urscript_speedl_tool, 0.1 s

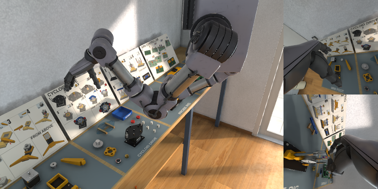R 184 768 1342, 44 69 58, -64 -21 74, 7, tips 15 31 109, 22 62 109, 5 43 74, -11 40 66, -27 38 59. L -249 458 824, 0 100 0, 99 0 -11, 96, tips 15 12 123, 26 -105 124, 5 -106 125, -16 -106 122, -40 -102 103. Base. Camera 911, -2 52 85, 100 3 0

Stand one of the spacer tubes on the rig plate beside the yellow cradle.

speedl(in_tool([-0.046, 0.029, -0.056, 0.31, 0.58, 0.15]), a=5) # right
rq_move(236) # right
set_thumb([0.000, 0.000, 0.000]) # right
set_index([0.000, 0.000, 0.000]) # right
set_middle([0.000, 0.000, 0.000]) # right
set_ring([0.000, 0.000, 0.000]) # right
set_little([0.000, 0.000, 0.000]) # right
speedl(in_tool([0.000, 0.000, 0.000, 0.00, 0.00, 0.00]), a=5) # left
rq_move(0) # left
set_thumb([0.000, 0.000, 0.000]) # left
set_index([0.000, 0.000, 0.000]) # left
set_middle([0.000, 0.000, 0.000]) # left
set_ring([0.000, 0.000, 0.000]) # left
set_little([0.000, 0.000, 0.000]) # left
set_base([0.000, 0.000, 0.00])
